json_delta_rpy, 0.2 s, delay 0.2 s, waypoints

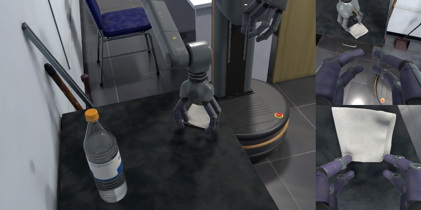R 627 -447 23, 13 -8 -99, 59 81 1, 76, tips 22 -48 175, 22 48 176, -22 48 176, -22 -47 176. L 446 -173 240, 12 -57 -81, -98 -20 0, 23, tips 22 21 176, 22 -21 176, -22 -21 176, -22 21 176. Camera 1479 -692 817, -78 11 -62, 21 97 -10

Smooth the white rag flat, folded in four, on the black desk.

{"right": {"position": {"x": -1.1, "y": -0.7, "z": -2.3}, "rotation": {"roll": 0.0, "pitch": 0.3, "yaw": 0.0}, "grip": 0.54, "thumb": {"thumb_x": 0.2, "thumb_y": -4.6, "thumb_z": 0.9}, "index": {"index_x": 0.0, "index_y": 1.1, "index_z": 0.0}, "middle": {"middle_x": 0.0, "middle_y": 1.6, "middle_z": 0.0}, "ring": {"ring_x": 0.0, "ring_y": -1.1, "ring_z": 0.0}}, "left": {"position": {"x": 0.2, "y": -0.9, "z": -0.5}, "thumb": {"thumb_x": 0.0, "thumb_y": 0.1, "thumb_z": 0.0}, "index": {"index_x": 0.0, "index_y": -0.1, "index_z": 0.0}, "middle": {"middle_x": 0.0, "middle_y": -0.8, "middle_z": 0.3}, "ring": {"ring_x": 0.0, "ring_y": -0.1, "ring_z": 0.1}}}
